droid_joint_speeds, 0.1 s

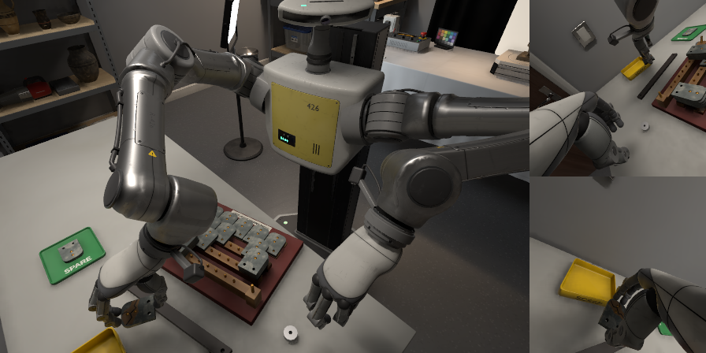R joints 120 17 -114 58 -85 74 -86, 723 61 84, 6 -5 -100, 85 -53 8, 52, tips 13 18 134, 26 86 136, 7 86 135, -11 45 62. L joints 128 101 -122 139 77 -51 53, 527 330 127, 0 0 -100, -97 23 0, 35, tips 14 -25 134, 25 -76 135, 7 -77 135, -11 -43 71. Torso joints 556. Base. Camera 772 408 589, -58 -50 -64, -63 78 -4

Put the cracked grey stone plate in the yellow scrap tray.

[-0.29, -0.12, 0.11, -0.69, -0.06, -0.35, -0.92, 0.64, -0.018, 0.002, -0.004, 0.000, 0.000, 0.000, 0.000, 0.000, 0.000, 0.000, 0.000, 0.000, 0.00, 0.00, 0.00, 0.00, 0.00, 0.00, 0.00, 0.65, 0.000, 0.000, 0.000, 0.000, 0.000, 0.000, 0.000, 0.000, 0.000, 0.000, 0.000, 0.000, 0.000, 0.000, 0.000, 0.00]
